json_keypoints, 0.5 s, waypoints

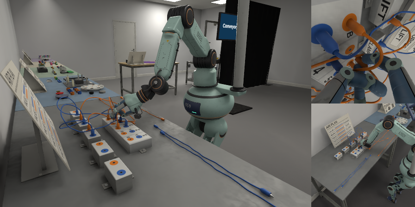R 620 61 81, 68 -47 -57, 48 -30 82, 18, tips 0 28 102, 12 -1 144, -9 -5 140. Base. Camera 904 837 390, -53 -80 -30, -83 55 1
{"arm": {"points": [538.1, 117.4, 149.3, 610.5, 66.8, 65.8, 628.6, 55.3, 97.1], "thumb": [0.0, 28.5, 102.2], "index": [12.0, -0.7, 143.7], "middle": [-9.4, -4.6, 140.4]}, "base": [0.0, 0.0, 0.000]}

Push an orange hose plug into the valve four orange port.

{"arm": {"points": [534.5, 120.1, 134.0, 612.2, 65.1, 58.6, 628.4, 56.7, 90.2], "thumb": [0.0, 28.4, 102.3], "index": [-8.4, -5.2, 130.8], "middle": [8.6, -3.1, 131.3]}, "base": [0.2, 0.3, 0.000]}
